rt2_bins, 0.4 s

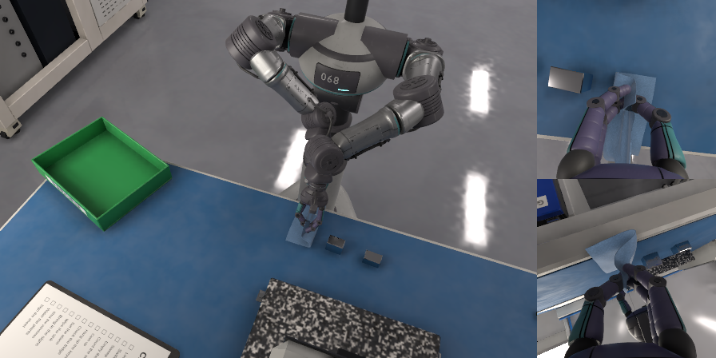R 382 38 899, 75 26 -61, -8 95 31, 0, tips 0 -2 96, 8 2 97, -8 1 97. L 479 44 899, 39 3 -92, 7 -100 0, 0, tips 0 4 96, 8 -1 97, -8 0 97. Camera 935 100 1622, -59 -19 -78, -34 94 2

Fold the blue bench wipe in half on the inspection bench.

0 131 122 114 135 129 128 255 128 128 128 128 128 128 128 128 128 131 122 114 135 128 128 255 128 128 128 128 128 128 128 128 128
